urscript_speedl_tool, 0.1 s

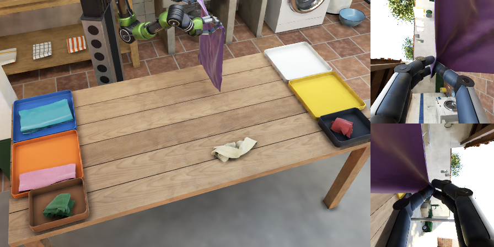R 154 919 1469, 93 11 35, 10 -99 4, 0, tips 0 -5 146, 12 7 147, -12 7 147. L 63 921 1739, 98 11 -16, -11 99 2, 0, tips 0 8 146, 12 -4 147, -12 -5 147. Base. Camera 1393, 0 74 67, 100 0 0

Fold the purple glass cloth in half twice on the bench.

speedl(in_tool([0.003, 0.000, 0.004, 0.00, 0.00, 0.00]), a=5) # right
rq_move(255) # right
set_thumb([0.000, 0.000, 0.000]) # right
set_index([0.000, 0.000, 0.000]) # right
set_middle([0.000, 0.000, 0.000]) # right
speedl(in_tool([-0.004, 0.000, 0.002, 0.00, 0.00, 0.00]), a=5) # left
rq_move(255) # left
set_thumb([0.000, 0.000, 0.000]) # left
set_index([0.000, 0.000, 0.000]) # left
set_middle([0.000, 0.000, 0.000]) # left
set_base([0.000, 0.000, 0.00])
